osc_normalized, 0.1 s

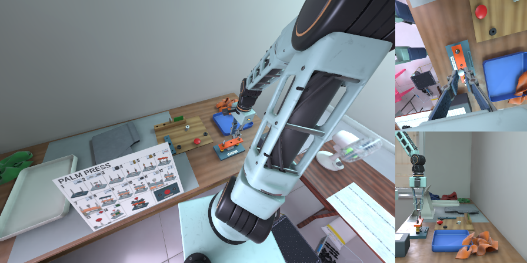R 386 -172 173, 0 0 -100, 98 19 0, 18. Base. Camera -5 119 736, 62 -13 -78, -21 -98 0

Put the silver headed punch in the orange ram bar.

[0.006, -0.002, -0.051, 0.000, 0.000, 0.000, 1.00, 0.000, 0.000, 0.000]
